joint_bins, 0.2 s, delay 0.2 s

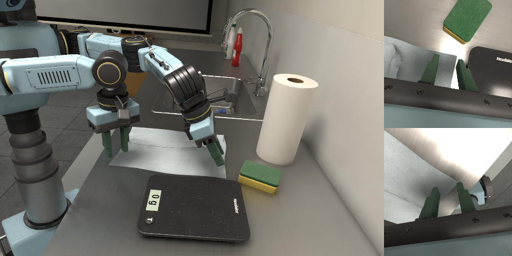R joints 93 -16 -82 39 -94 97 57, 514 102 954, 0 -1 -100, -3 -100 1, 33. L joints 95 14 -97 35 71 -78 66, 702 282 962, 36 34 -87, 69 -73 0, 33. Torso joints 210. Camera 1020 -154 1332, -61 63 -48, 69 72 8

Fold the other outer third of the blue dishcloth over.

124 128 126 129 126 124 128 77 123 128 128 128 126 132 130 77 128
